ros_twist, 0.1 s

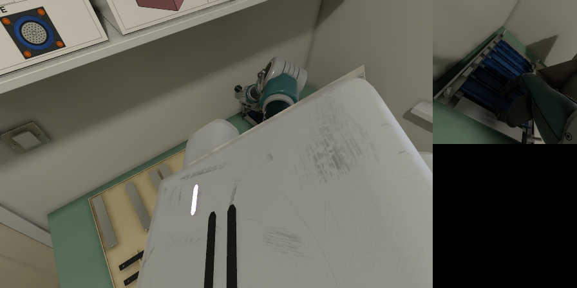R -24 -801 883, 1 0 -100, -81 -59 0, 29, tips 15 24 124, 23 68 126, 6 69 125, -10 43 56, -22 42 51. Base. Camera 107 2 1649, 8 -65 -76, -100 -5 -7

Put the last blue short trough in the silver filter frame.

twist: {linear: {x: -0.001, y: -0.006, z: -0.007}, angular: {x: 0.17, y: -0.19, z: 0.00}}
gripper: {position: 0.015}
thumb: {thumb_x: 0.000, thumb_y: 0.000, thumb_z: 0.000}
index: {index_x: 0.000, index_y: 0.000, index_z: 0.000}
middle: {middle_x: 0.000, middle_y: 0.000, middle_z: 0.000}
ring: {ring_x: 0.000, ring_y: 0.000, ring_z: 0.000}
little: {little_x: 0.000, little_y: 0.000, little_z: 0.000}
cmd_vel: {linear: {x: 0.000, y: 0.000}, angular: {z: 0.00}}
